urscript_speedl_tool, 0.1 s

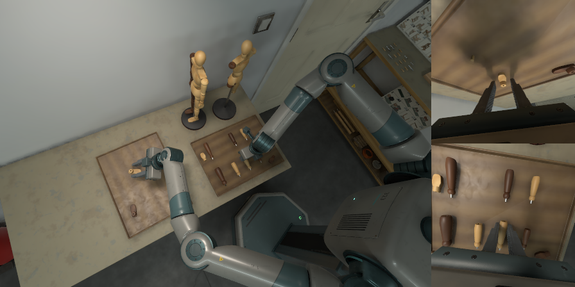R 290 1004 312, -3 100 5, 88 0 47, 22. L -226 994 225, -66 75 -5, 7 0 -100, 42. Base. Camera 1028, 13 93 35, 99 -14 0

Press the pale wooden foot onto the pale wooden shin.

speedl(in_tool([0.000, 0.000, 0.000, 0.00, 0.00, 0.00]), a=5) # right
rq_move(255) # right
speedl(in_tool([-0.002, 0.002, 0.024, 0.00, 0.00, 0.00]), a=5) # left
rq_move(172) # left
set_base([0.000, 0.000, 0.00])
